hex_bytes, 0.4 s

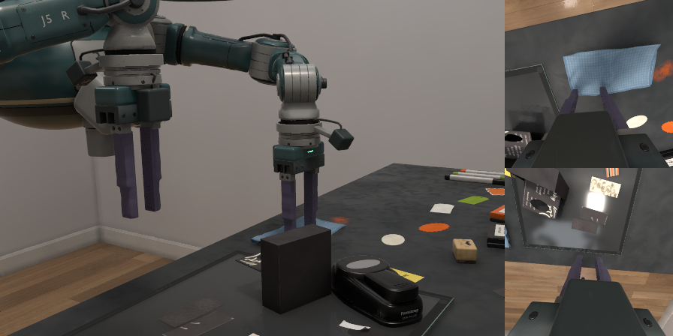R -136 166 634, -1 100 0, -58 0 -81, 24. L 67 273 849, 0 100 0, 65 0 76, 42. Camera 300, -1 20 98, 100 3 0

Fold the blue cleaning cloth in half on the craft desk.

800801800800800800B218027FC874800800800787
